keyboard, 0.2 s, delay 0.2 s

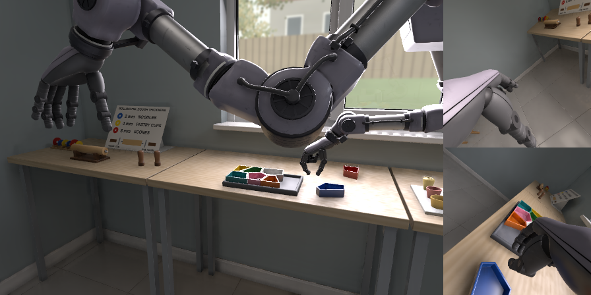R 346 347 1044, -1 100 -1, -93 -1 38, 19, tips 15 30 124, 22 64 125, 5 64 125, -11 40 66, -27 37 59. L -256 77 530, 0 100 0, 88 0 -47, 96, tips 15 12 123, 26 -105 124, 5 -106 125, -16 -106 122, -40 -102 103. Base. Camera 429, 0 23 97, 100 1 0

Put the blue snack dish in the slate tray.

R> d12 f8 s1 e7 x1
